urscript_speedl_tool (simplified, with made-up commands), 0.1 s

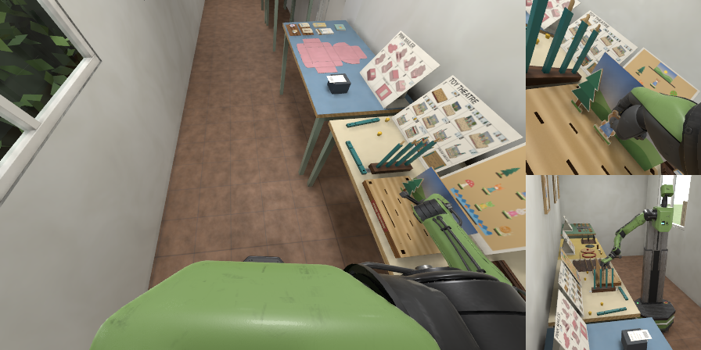R 637 676 248, 23 97 8, 86 -24 44, 0, tips 20 59 116, 21 72 127, 4 65 128, -9 33 67. Base. Camera 1566, 0 86 51, 100 0 0

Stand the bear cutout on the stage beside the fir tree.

speedl(in_tool([0.000, 0.000, 0.000, 0.00, 0.00, 0.00]), a=5)
rq_move(255)
set_thumb([0.000, 0.000, 0.000])
set_index([0.000, 0.000, 0.000])
set_middle([0.000, 0.000, 0.000])
set_ring([0.000, 0.000, 0.000])
set_base([0.000, 0.000, 0.00])
